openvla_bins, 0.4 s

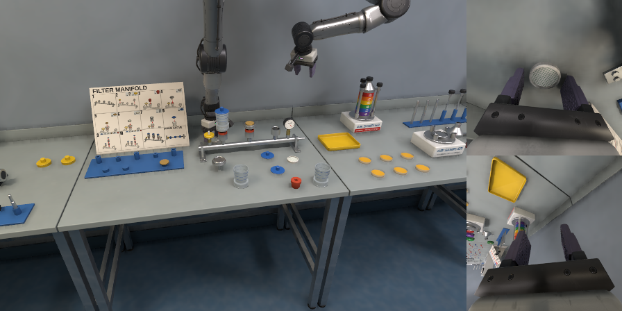R 304 -356 1316, 24 59 77, -83 -28 48, 53. L -99 -89 1516, 1 85 52, -65 40 -64, 64. Base. Camera 732, -1 -85 -52

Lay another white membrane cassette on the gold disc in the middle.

128 128 128 128 128 128 145 128 129 129 128 128 128 175 128 128 128
